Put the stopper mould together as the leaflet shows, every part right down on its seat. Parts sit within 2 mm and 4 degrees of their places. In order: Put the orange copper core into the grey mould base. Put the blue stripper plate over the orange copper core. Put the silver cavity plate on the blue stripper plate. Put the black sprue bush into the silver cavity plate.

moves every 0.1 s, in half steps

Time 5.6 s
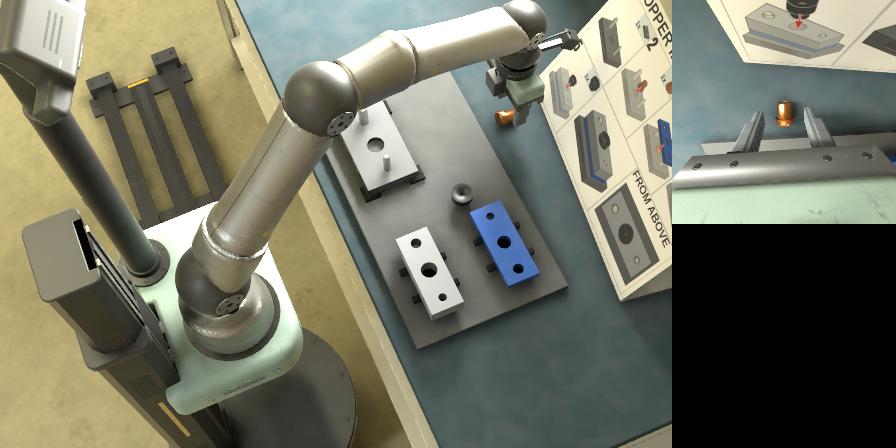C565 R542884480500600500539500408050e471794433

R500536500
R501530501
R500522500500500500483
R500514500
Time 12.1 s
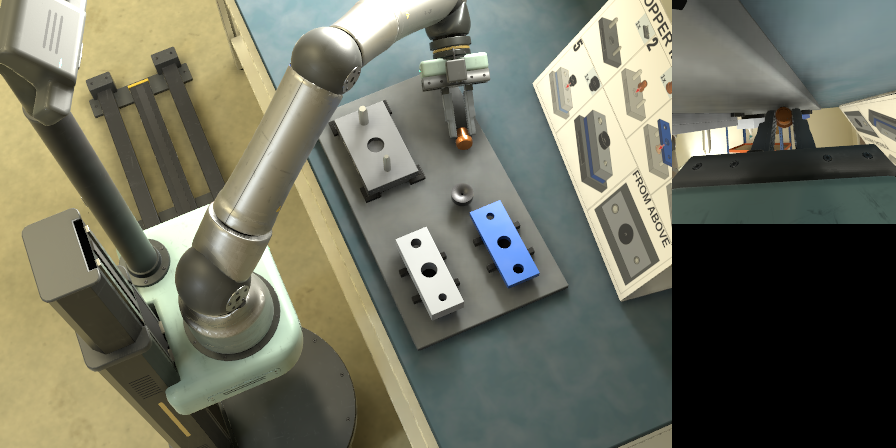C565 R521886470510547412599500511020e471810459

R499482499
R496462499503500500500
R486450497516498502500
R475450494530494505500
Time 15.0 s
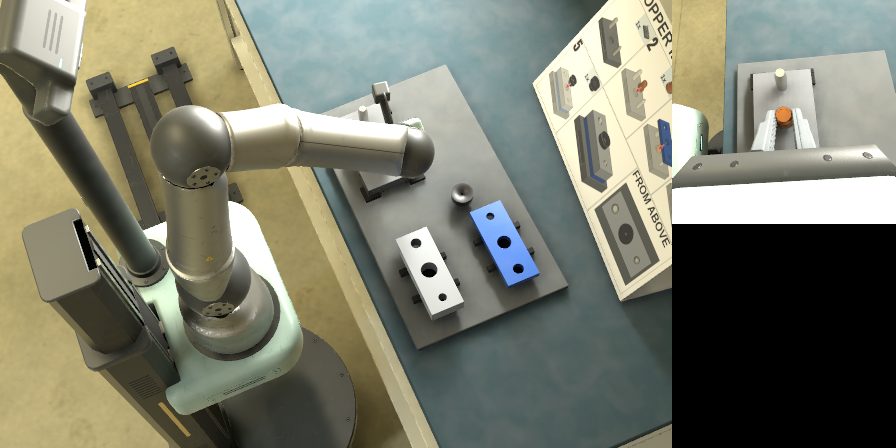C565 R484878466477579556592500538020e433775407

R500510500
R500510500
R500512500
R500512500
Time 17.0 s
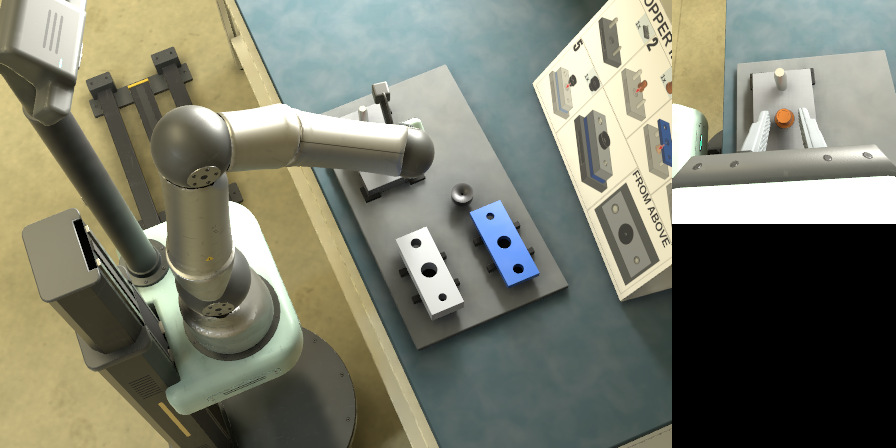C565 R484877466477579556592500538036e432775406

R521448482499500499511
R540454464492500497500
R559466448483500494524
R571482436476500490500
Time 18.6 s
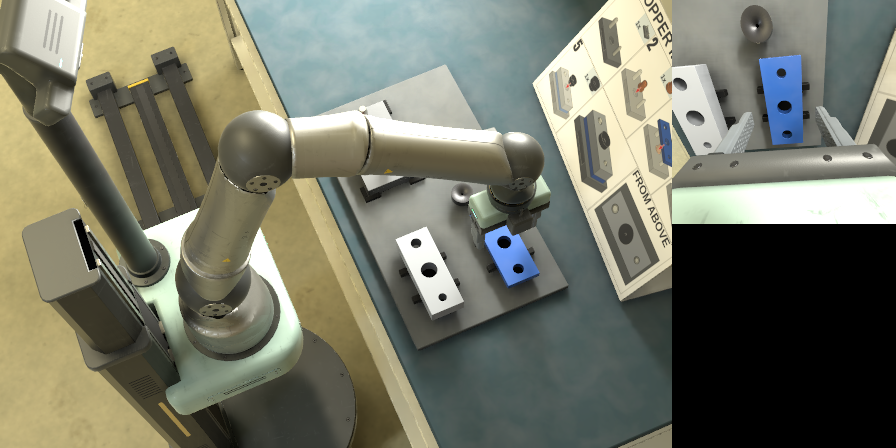C565 R534876419500600500593500538078e453780407

R501506499
hold
hold
R500510500
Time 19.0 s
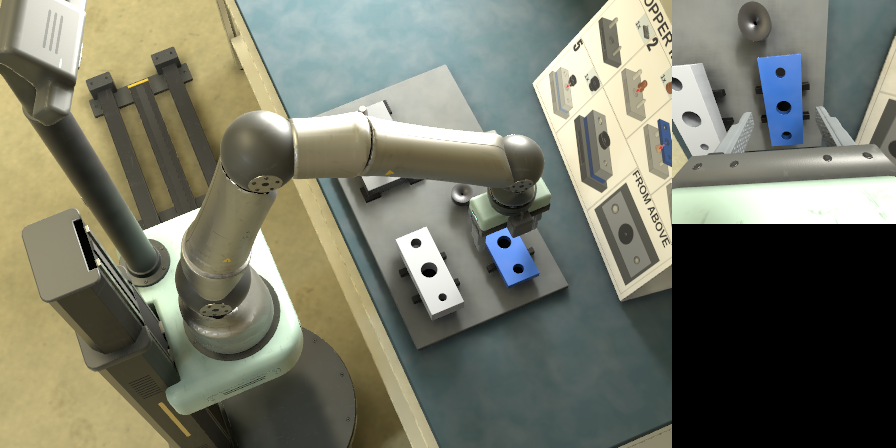C565 R535876419500600500593500538078e453780407

R500522500
R500530500
R500530500
R500526500
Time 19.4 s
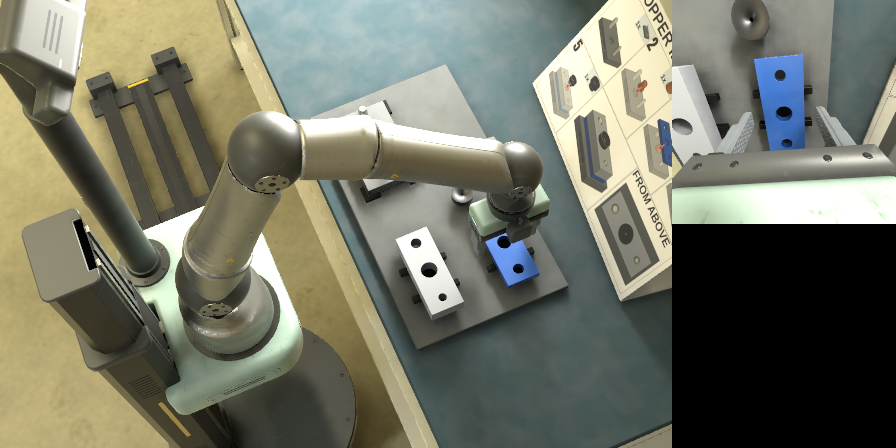C565 R535882419500600500593500538078e456781407

R500522500500500500488
R500514500
R500506500
hold
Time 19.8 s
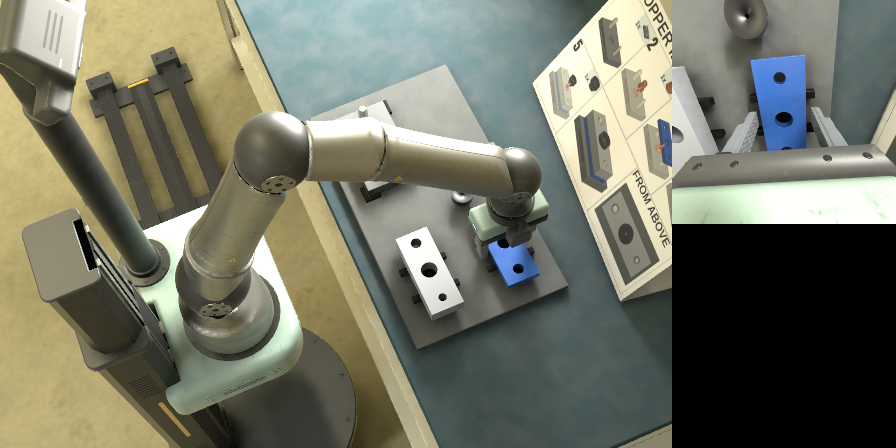C565 R535885419500600500593500538066e457781407

hold
R500500500500500500477
hold
hold
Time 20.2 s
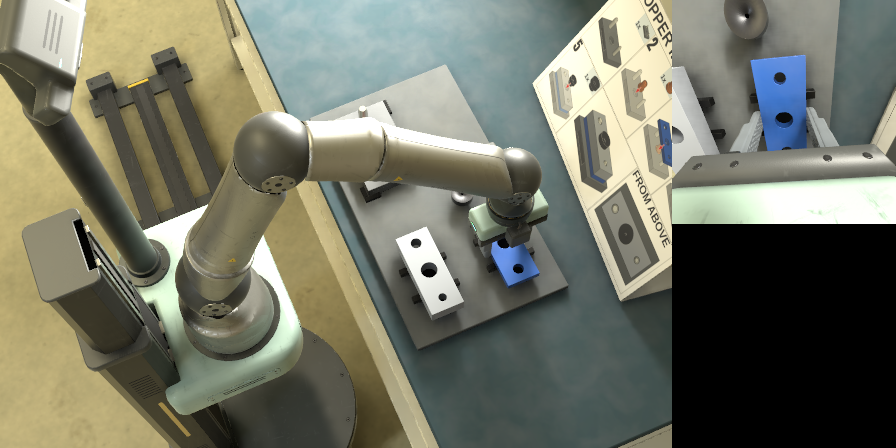C565 R534885419500600500593500538054e457781407

hold
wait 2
R499482501
R496464504500502500500
R486450514500510500500
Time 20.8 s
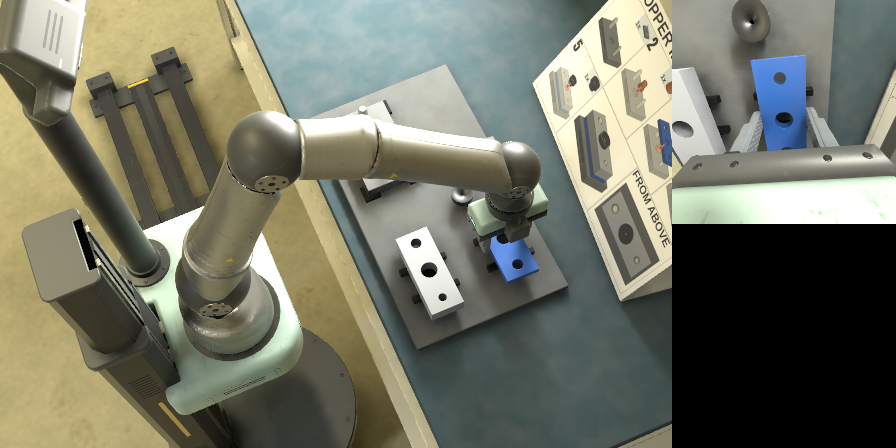C565 R534880420500600500593500536054e455781407

R474446525500520500500
R463452536500544500500
R456464541500568500500
R457478539500580500500
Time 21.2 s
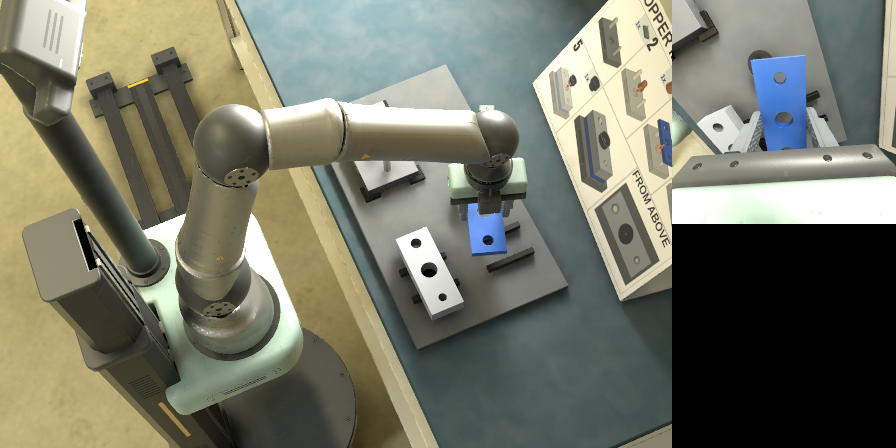C565 R525871428500600500600500498054e446777408

R460484536500584500500
R461488538501584501500
R461490538501584501500
R461494535500584500500
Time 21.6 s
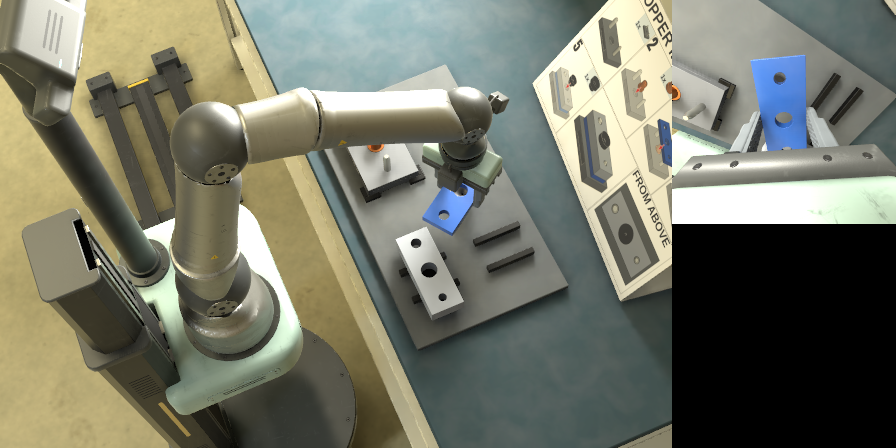C565 R517869436500600500579500438054e439776408

R461494535500584500500
R460494536500584500500
R463494536501584501500
R463496536501584501500
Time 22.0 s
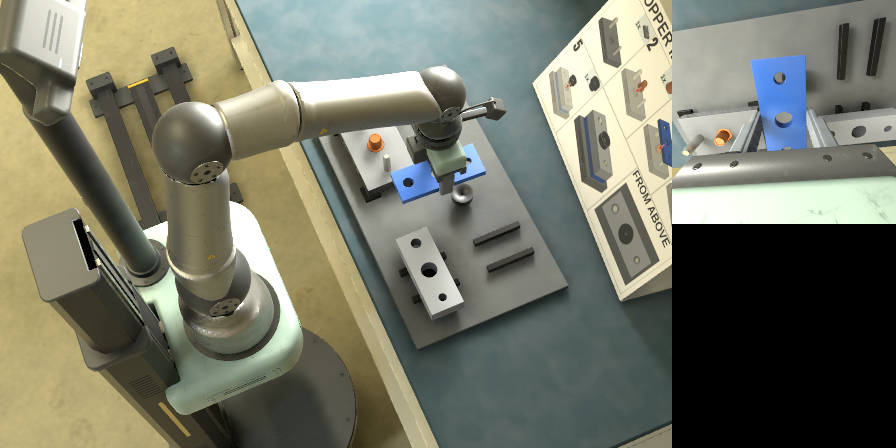C565 R508868444500600500526500403054e433775408

R463496536500584500500
R461496538500584500500
R460496536500584500500
R461496535500584500500
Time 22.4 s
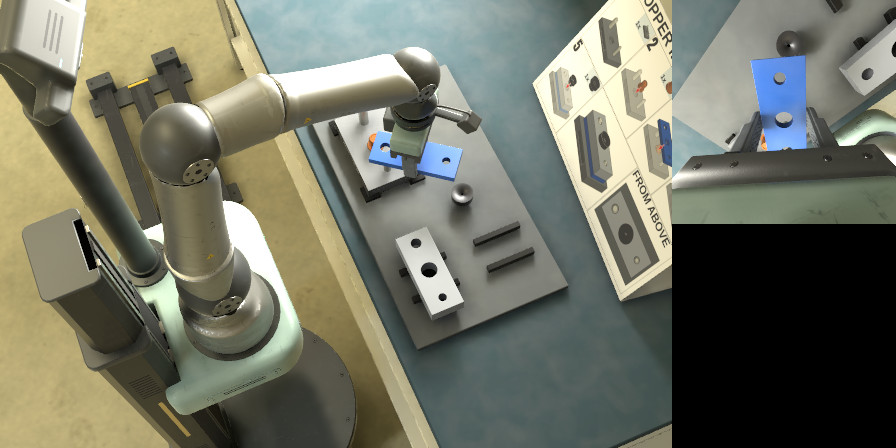C565 R500868452500600499463500407054e429775407

R461494535500584500500
R459494538501584501500
R456496541501582501500
R453500543500568500500
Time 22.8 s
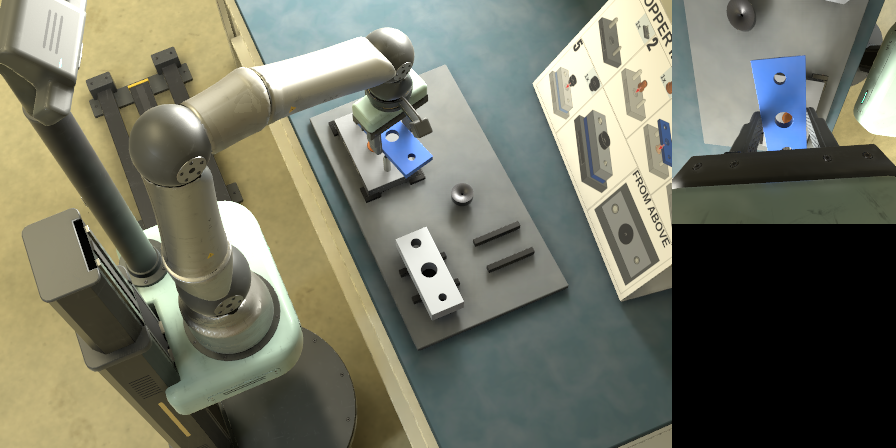C565 R491867460500600500416500446054e426774407

R454506545500552500500
R467512532501530499500
R483516517
R491510506500502500500
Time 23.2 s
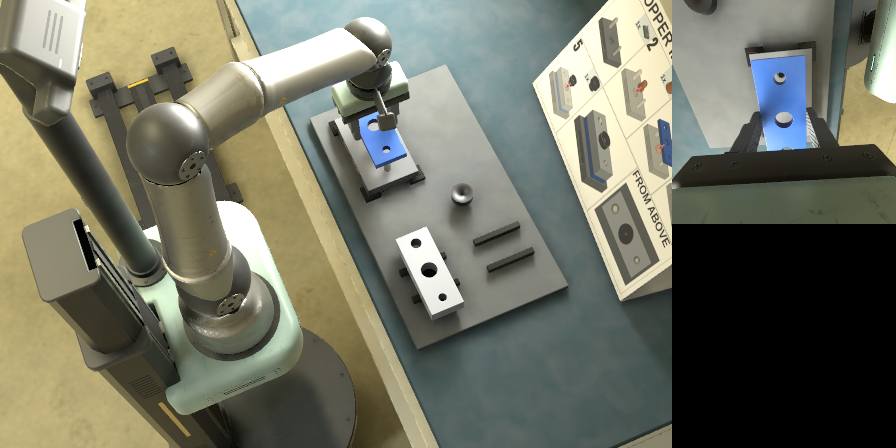C565 R484870466500600500407500462054e426774408

hold
hold
hold
R500502500
R500506500
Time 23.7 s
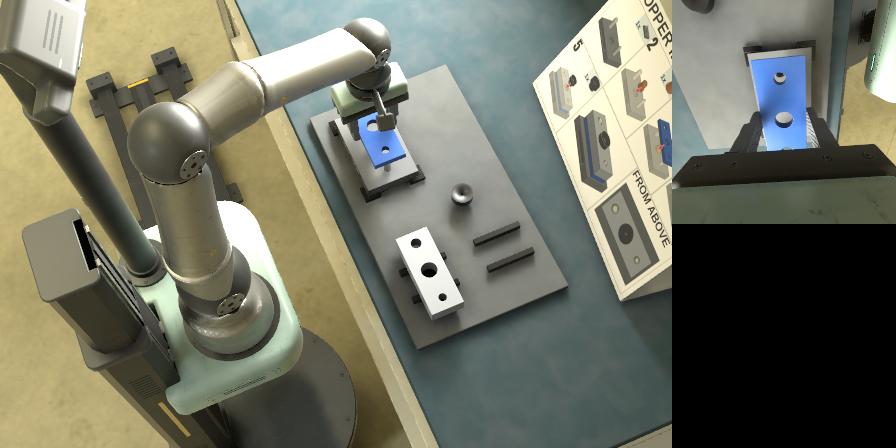C565 R484871466500600500407500462054e426774408

R500508500
R501510499
R501510499
R500510500
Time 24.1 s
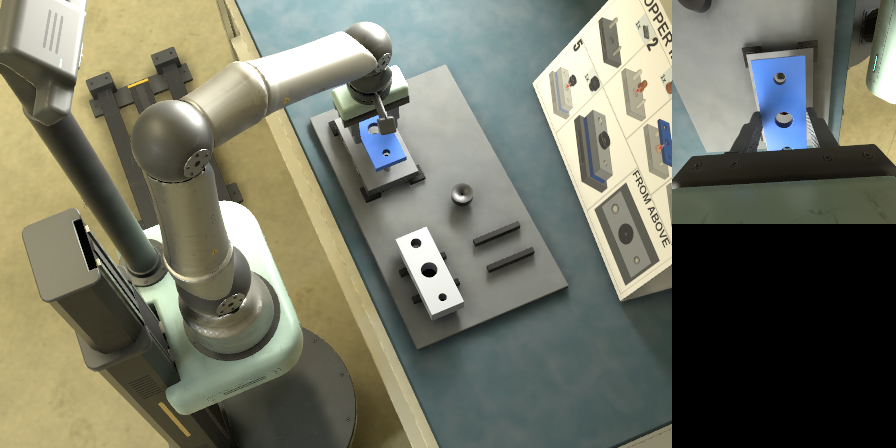C565 R484873466500600500407500462054e427774408

R500510500
R500510500
R499508499
R500508500
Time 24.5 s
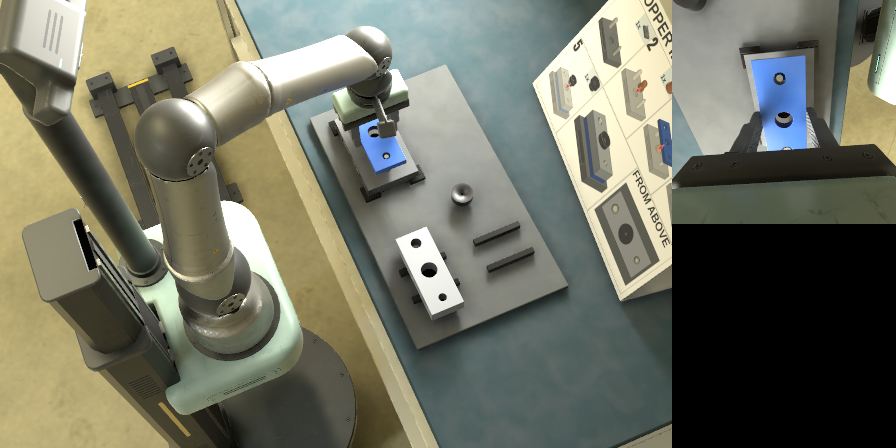C565 R484875466500600500407500462054e428775409

R500508500
R500510500
R500510500
R500510500
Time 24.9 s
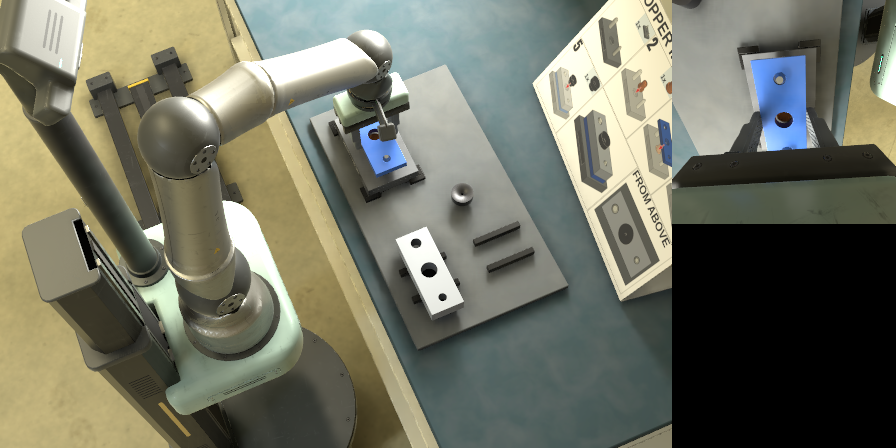C565 R484878466500600500407500462054e429775410

R500510500
R500510500
R500508500
R500508500
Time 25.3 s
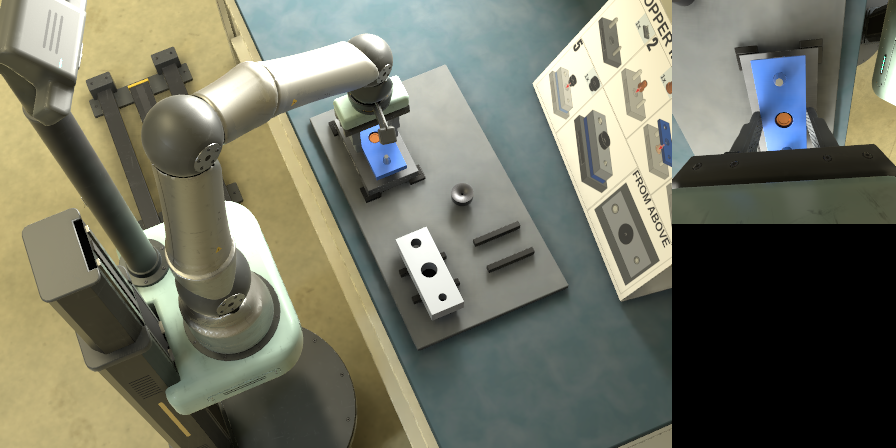C565 R484880466500600500407500462054e430775410

R500510500
R500510500
R500508500
R500508500
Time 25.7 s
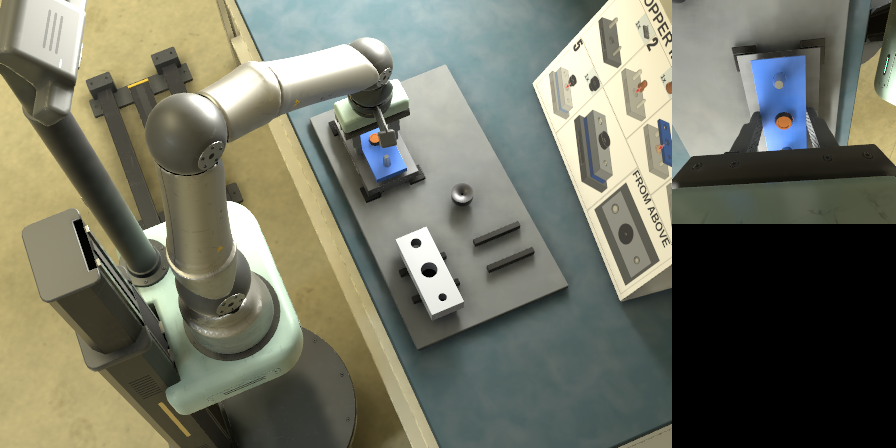C565 R484882466500600500407500462054e431775411

R500510500
R500510500
R500508500
R500498500
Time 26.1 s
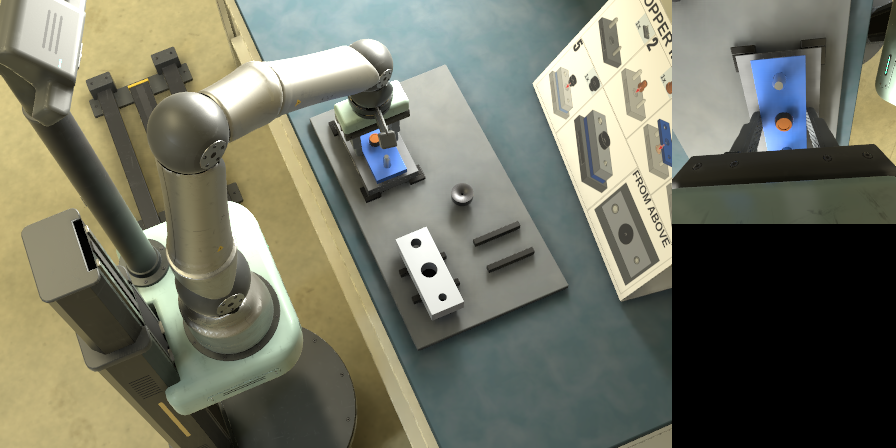C565 R484883466500600500407500462054e432775412

hold
hold
R500500500
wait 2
R500500500500500500516
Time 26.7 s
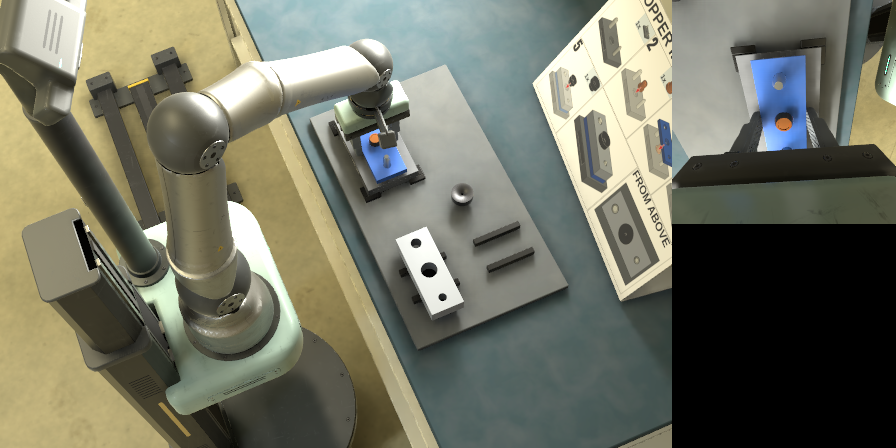C565 R484883466500600500407500462054e431775411

hold
hold
hold
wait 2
R501484499
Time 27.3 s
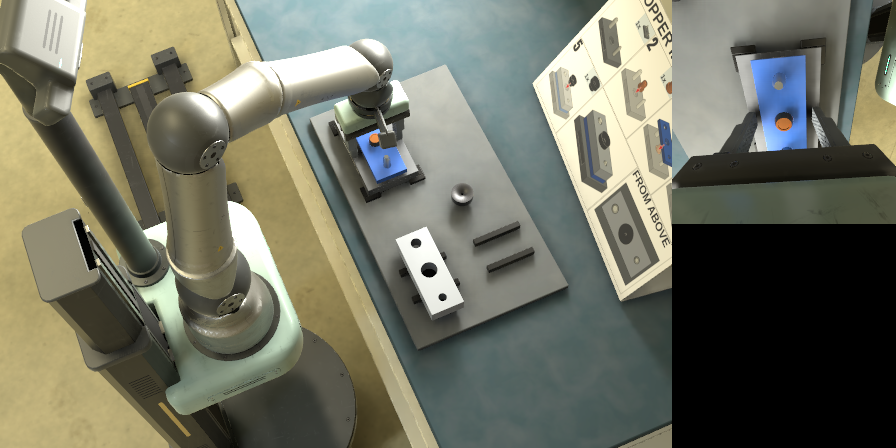C565 R484883466500600500407500462070e431775411

R501468493
R507460476
R516462456500500500504
R525472431
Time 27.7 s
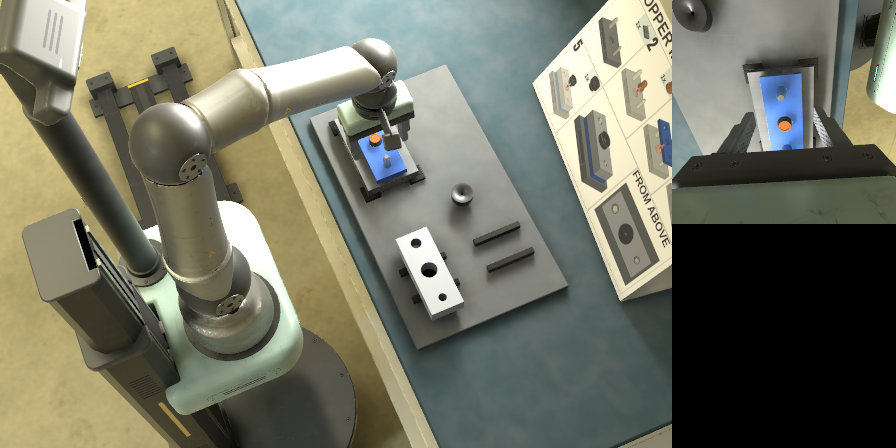C565 R487874459500600500407500462074e426774407

R529482410
R532488401
R534490400499500501504
R535492401
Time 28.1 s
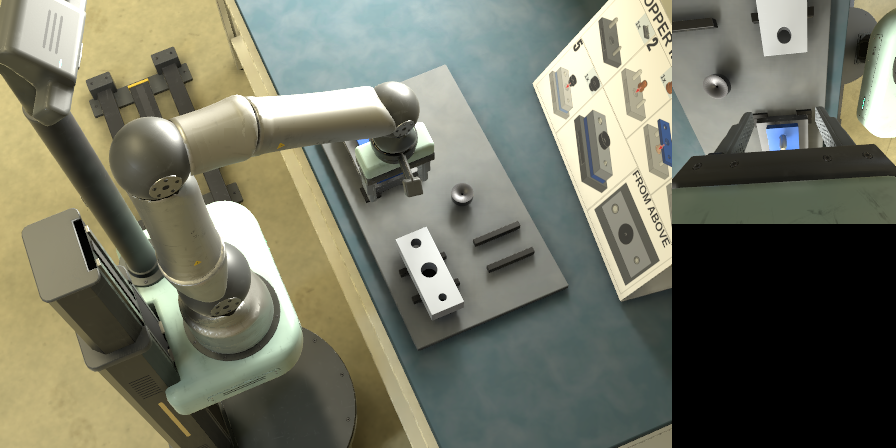C565 R494872437500600500407500462078e421774403

R535492401
R532492401
R532492404
R529496413
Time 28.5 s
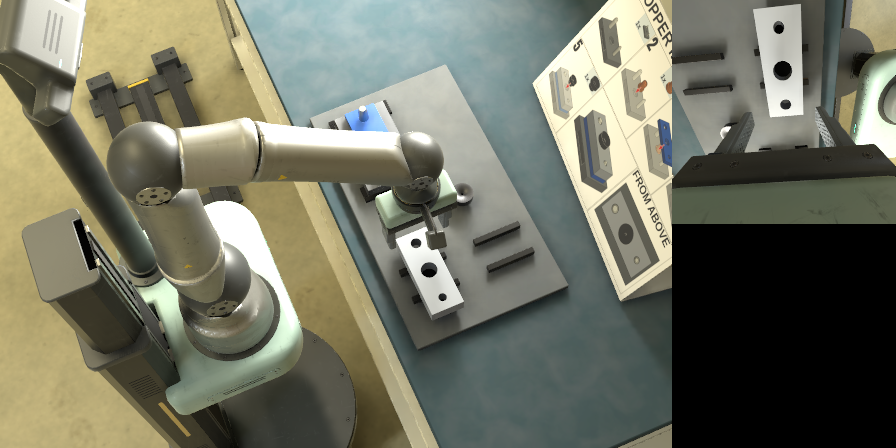C565 R501870416500600500407500462078e420774401

R526504427
R517512452
R509518475
R502512490
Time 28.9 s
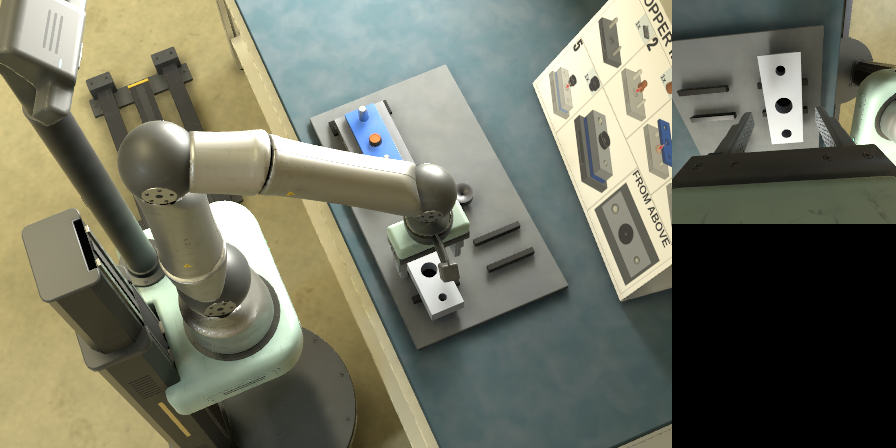C565 R504873407499600500407500462078e423774401

R500504497
hold
hold
R500514500
R500528500
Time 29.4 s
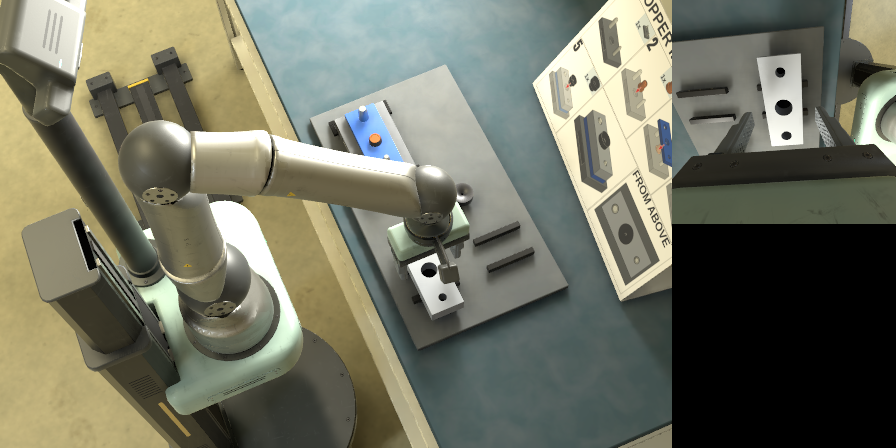C565 R504874407500600500407500462078e424774401

R500536500
R500538500
R500534500
R500526500501500499488
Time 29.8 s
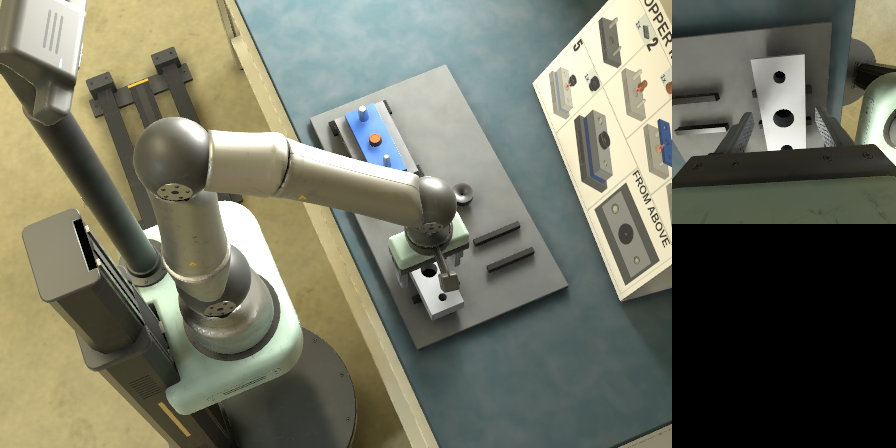C565 R504882407500600500407499462078e429774402

R500516500
R500508500500500500500
R500502500
hold
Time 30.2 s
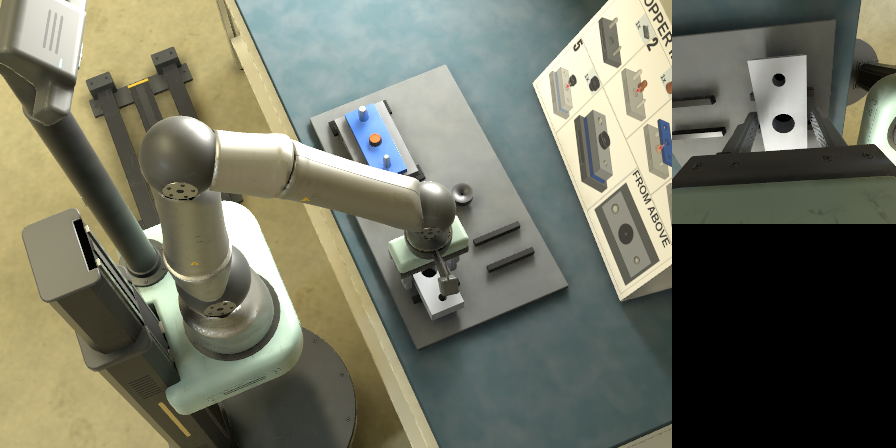C565 R504884407500600500407500462066e430775403

R501500501500500500477
hold
R500500500
hold
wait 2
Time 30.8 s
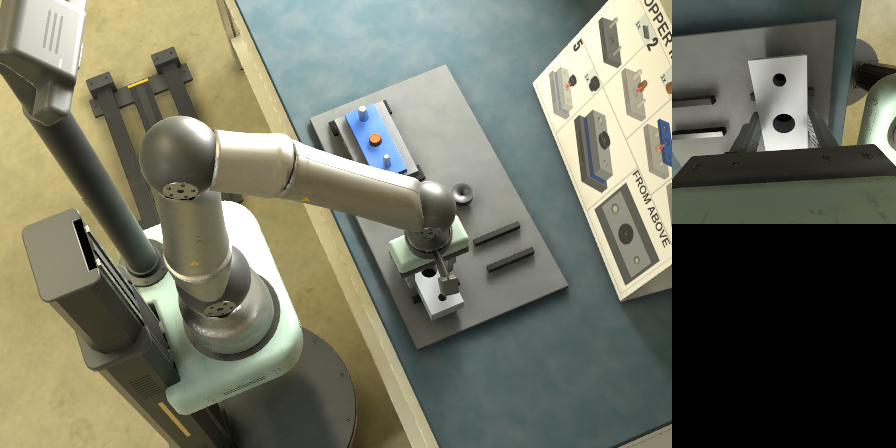C565 R504884407500600500407500462054e430775403

R500482500
R500462506
R494446523
R485440542
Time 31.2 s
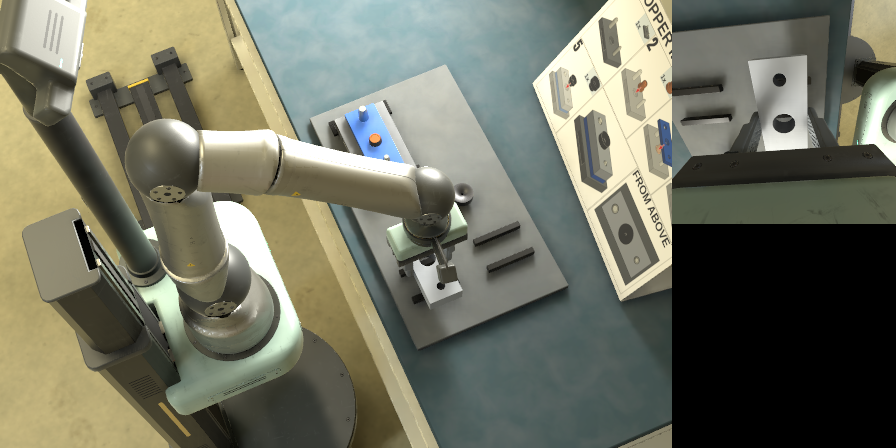C565 R503876410500600500407500462054e426774402

R477446568
R469458586
R466472597
R466480600
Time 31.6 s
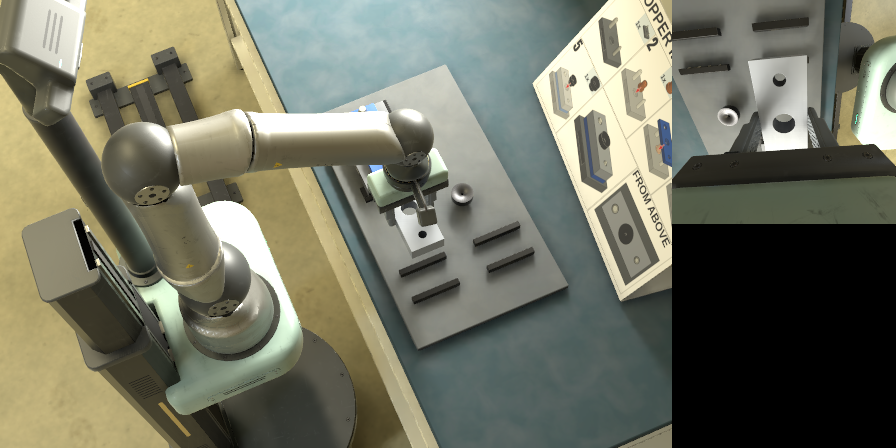C565 R497868429500600500407500462054e419774401

R468486602
R465490601
R465492601
R466492600
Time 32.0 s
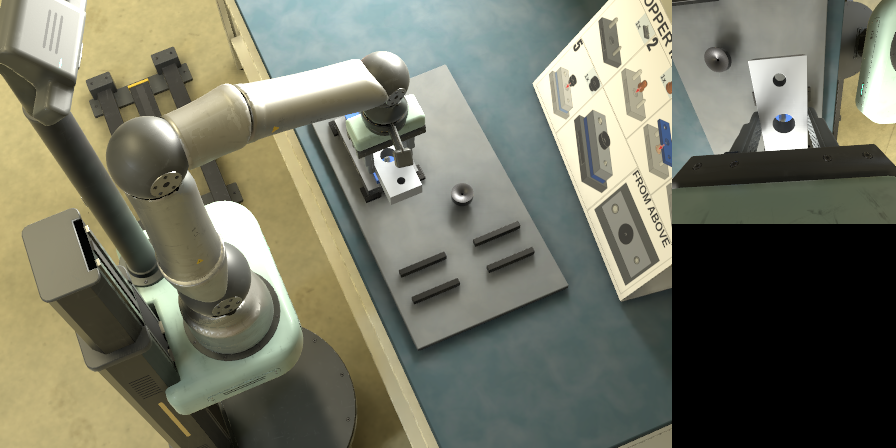C565 R489866451500600500407500462054e420774403

R471496590
R475502575
R484510549
R491516525
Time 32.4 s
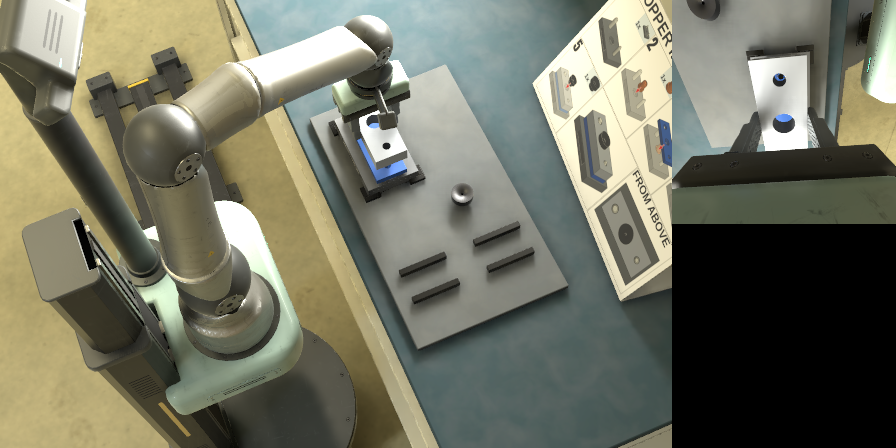C565 R485868465500600500407500462054e425774407

R496510510
hold
R500498500
hold
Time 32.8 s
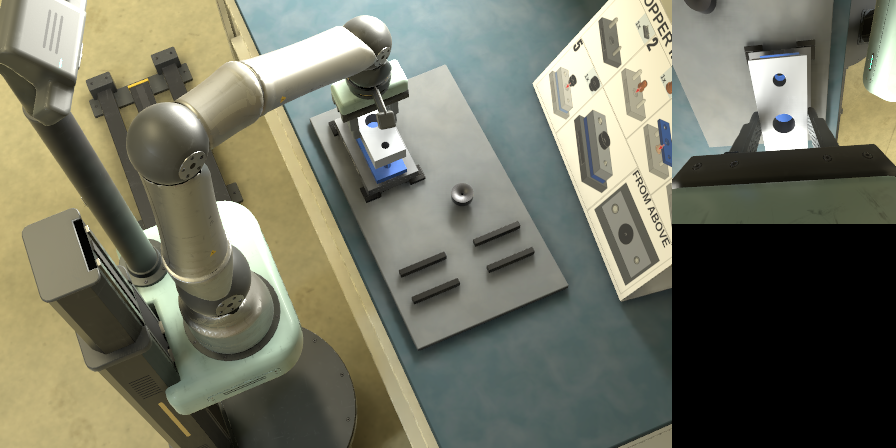C565 R484869466500600500407500462054e426774408

hold
R500502497
R501506499
R500508500
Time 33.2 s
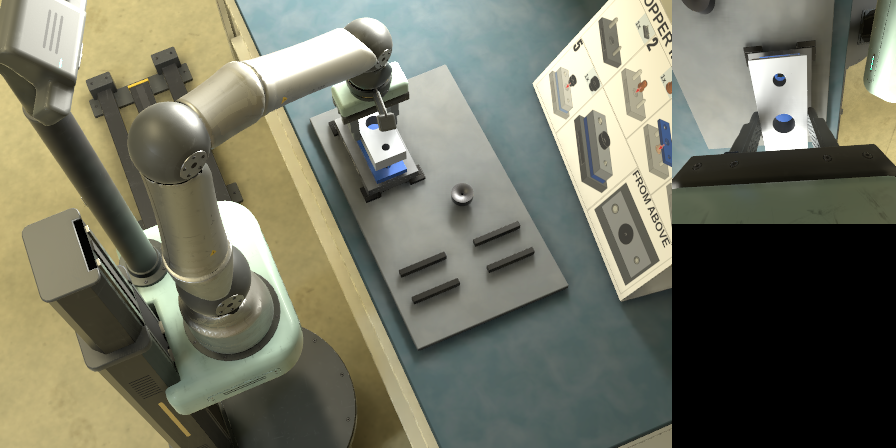C565 R484870466500600500407500462054e426774408

R500508500
R500508500
R500508500
R500510500
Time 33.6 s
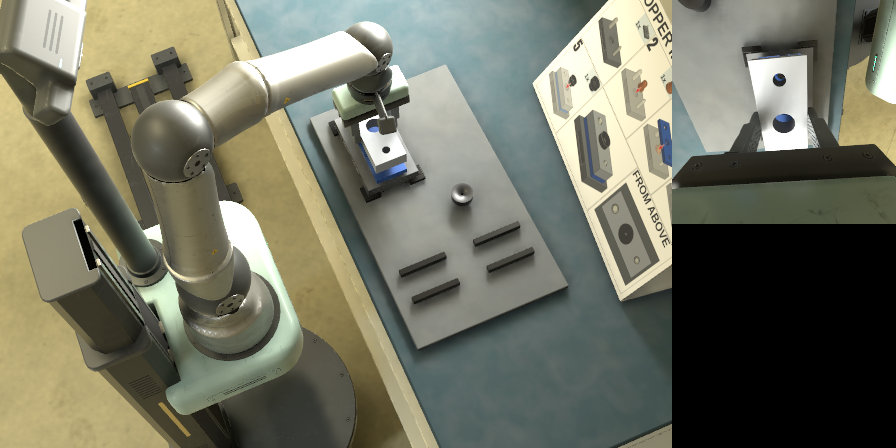C565 R484873466500600500407500462054e427774408

R500510500
R500508500
R500508500
R500508500
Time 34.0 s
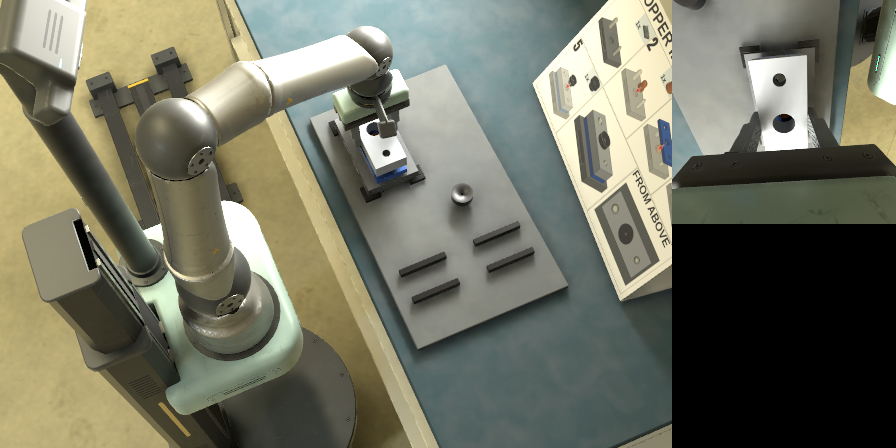C565 R484876466500600500407500462054e428775409

R500508500
R500508500
R500508500
R500508500
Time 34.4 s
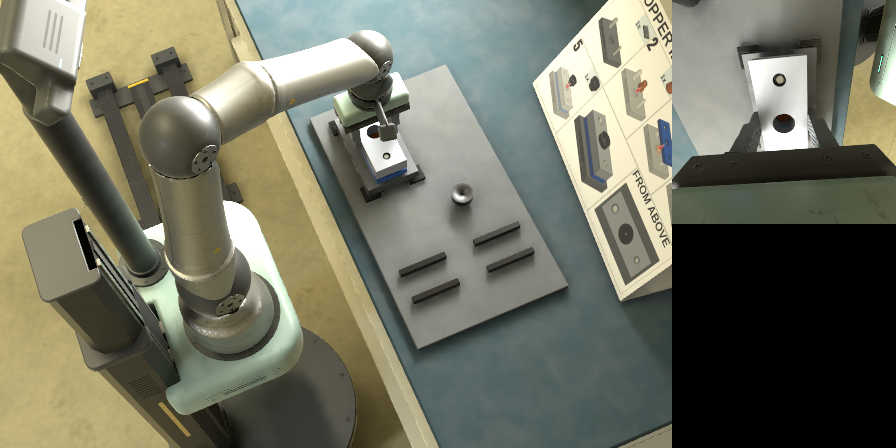C565 R484878466500600500407500462054e429775410

R500508500
R500508500
R500508500
R500510500
R500498500
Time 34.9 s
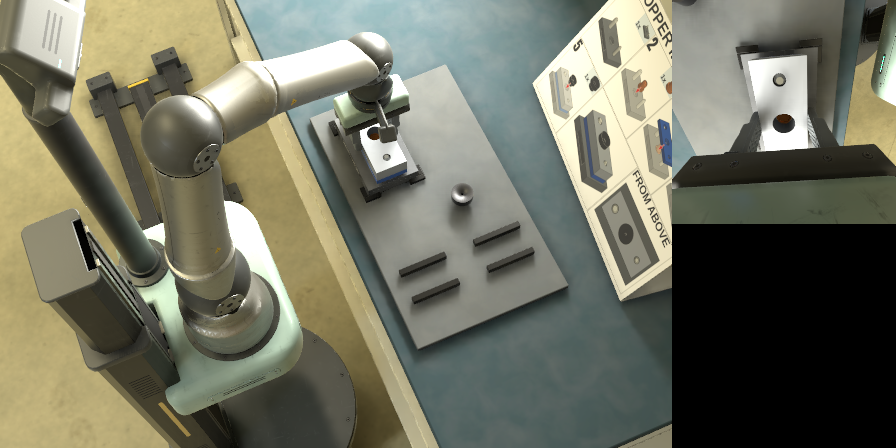C565 R484879466500600500407500462054e430775410

hold
hold
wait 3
R500500500500500500516
hold
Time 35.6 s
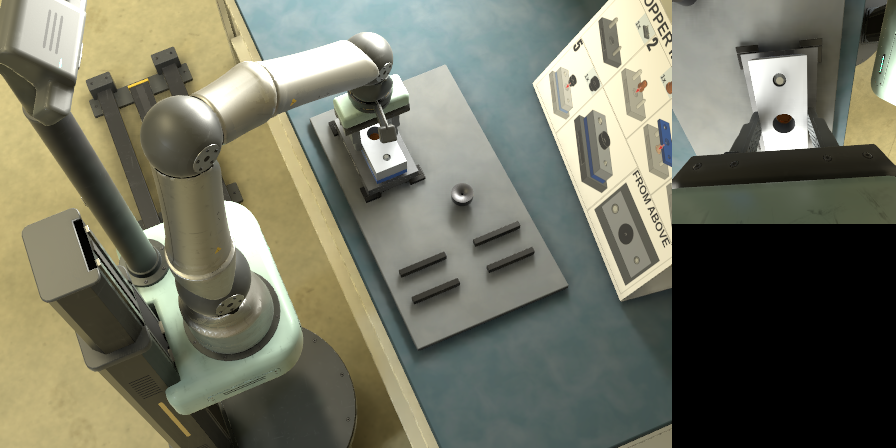C565 R484879466500600500407500462061e430775410

hold
hold
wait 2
R500484500
R501466499
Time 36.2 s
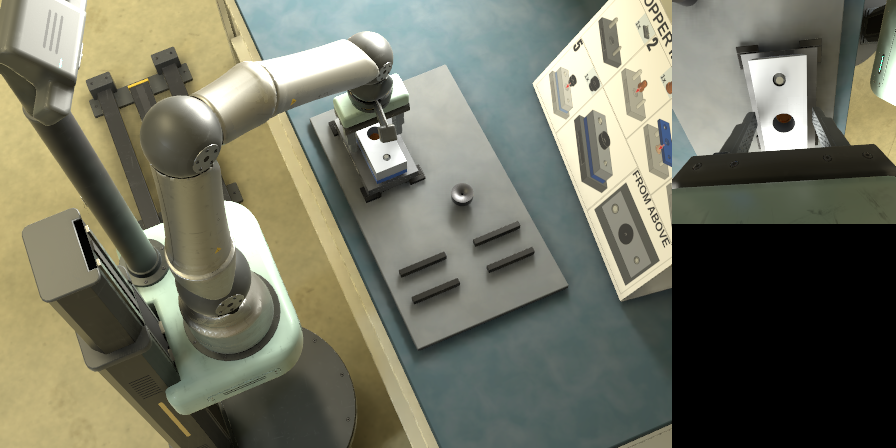C565 R484877466500600500407500462070e429775410

R507458493
R519458487500500500496
R538468474
R558480460500500500493
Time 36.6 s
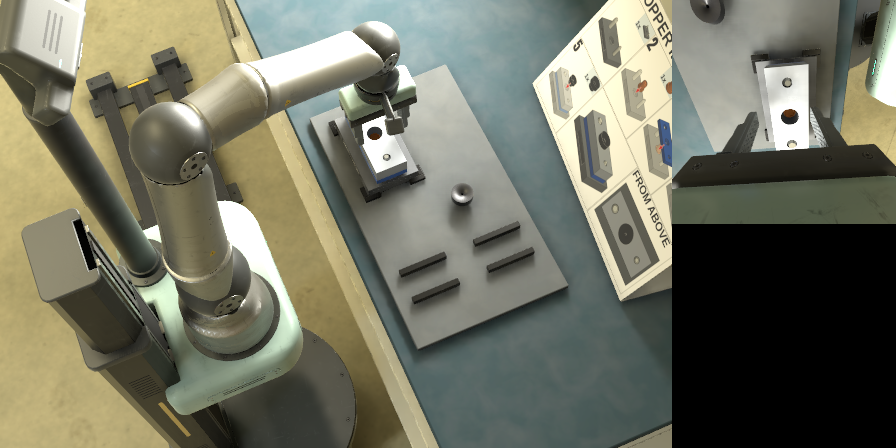C565 R489869463500600500407500462066e427774408

R573496448
R580506444
R581514443
R578516443
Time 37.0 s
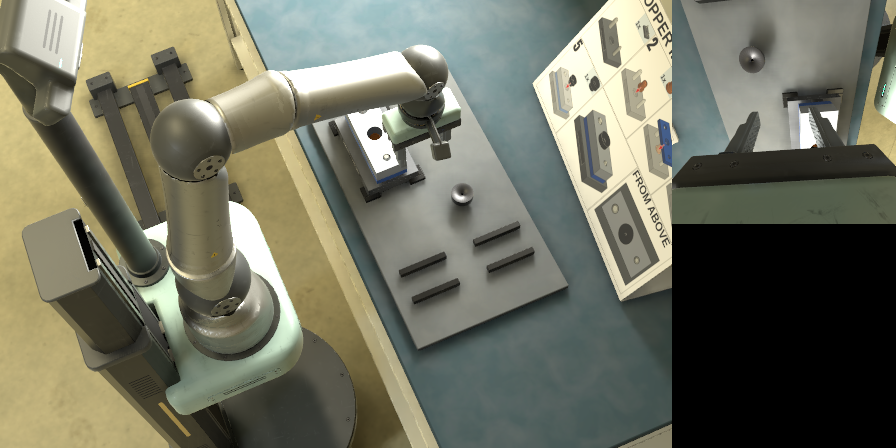C565 R506869451500600500407500462062e434775409

R571520450
R560522458
R538524474
R520522486
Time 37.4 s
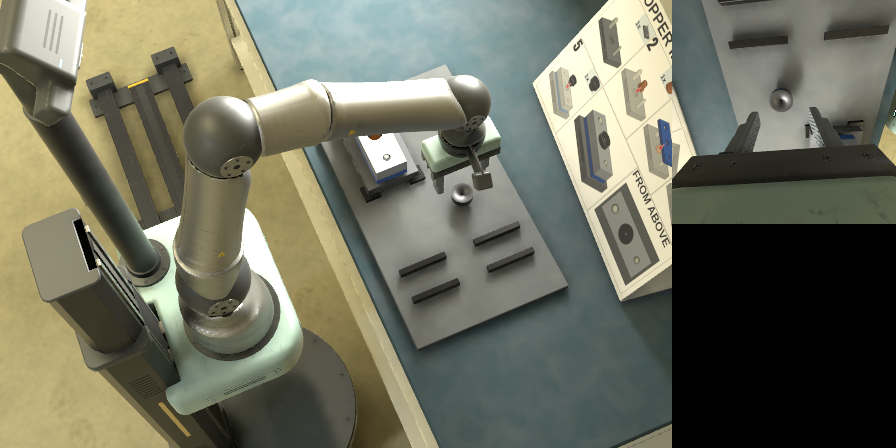C565 R518874442500600500407500462062e443777411

R507514496
hold
hold
R499510499
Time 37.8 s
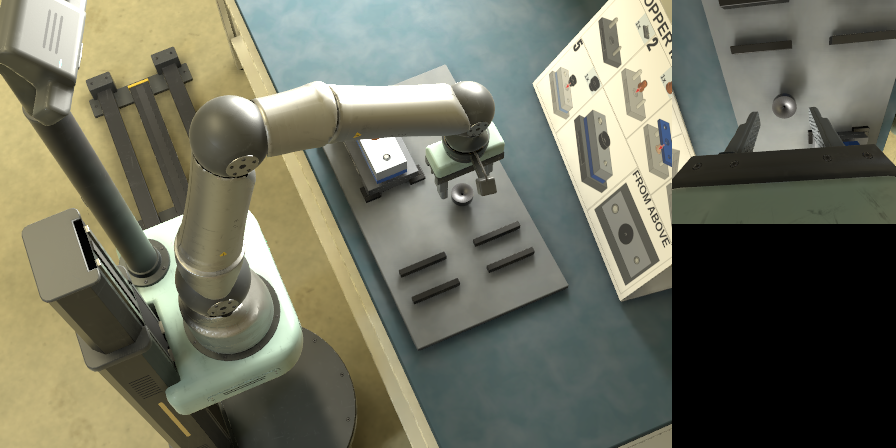C565 R519876441500600500407500462062e444777411

R499522499
R500530500
R500532500
R500528500
